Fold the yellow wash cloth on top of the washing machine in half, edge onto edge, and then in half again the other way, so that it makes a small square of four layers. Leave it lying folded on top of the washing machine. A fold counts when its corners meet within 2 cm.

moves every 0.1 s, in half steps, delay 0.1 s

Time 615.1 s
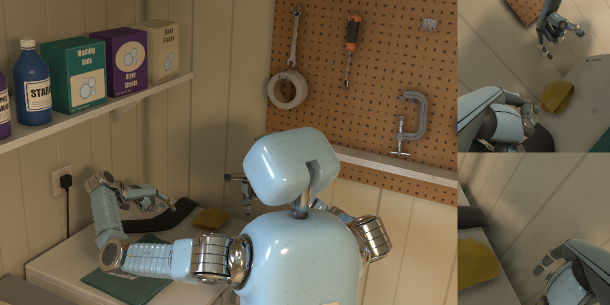C523 R527720664500599489496511599072t516523627i516655628m507569581r491563572l480561563e591706609 L450725645506599509433511427000t535381586i532333627m506438569r491441562l479443557e445705553

R522498473 L498462440
R516498475503500501500 L497468447
R513498482 L499476460
R510498488502500499500 L499484473
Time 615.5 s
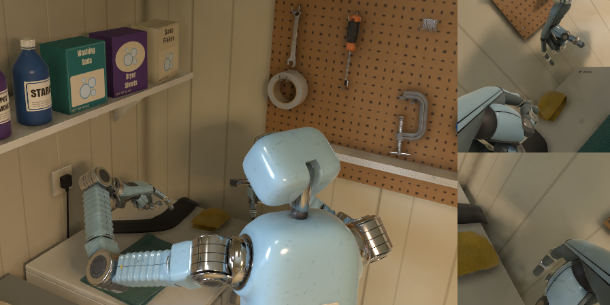C523 R531720658500600492496508600073t516523627i516655628m507569581r491563572l480561563e596709607 L450717633506599509433511427000t535381586i532333627m506438569r491441562l479443557e440707542

L501492488
R501500497
L500500500
hold
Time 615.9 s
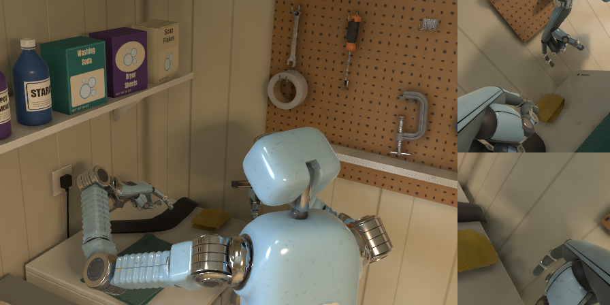C523 R532720657500600493497507600073t516523627i516655628m507569581r491563572l480561563e597710607 L450716631507599508433511427000t535381586i532333627m506438569r491441562l479443557e439708540

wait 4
L497498499
hold
hold
L502500499
